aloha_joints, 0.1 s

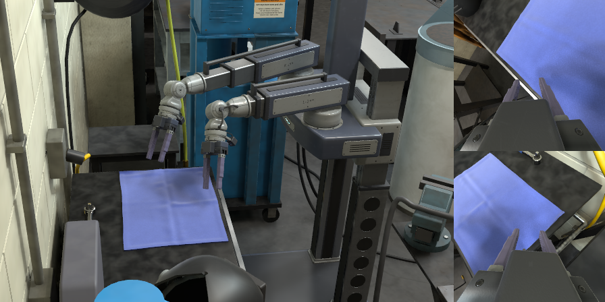R joints -29 86 97 20 -58 -18, 641 230 63, 33 51 -79, 69 -71 -17, 44. L joints 16 8 4 -34 -73 30, 476 425 63, 13 59 -80, 68 -64 -36, 41. Torso joints 797. Camera 748 2061 1137, -16 -85 -50, -99 17 4
[0.279, 0.008, 0.004, -0.590, -1.278, 0.528, 0.52, -0.498, 0.086, 0.097, 0.349, -1.008, -0.321, 0.55, 0.797]

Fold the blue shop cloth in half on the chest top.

[0.427, 0.009, 0.005, -0.501, -1.149, 0.598, 0.52, -0.565, 0.066, 0.077, 0.217, -0.938, -0.425, 0.51, 0.797]
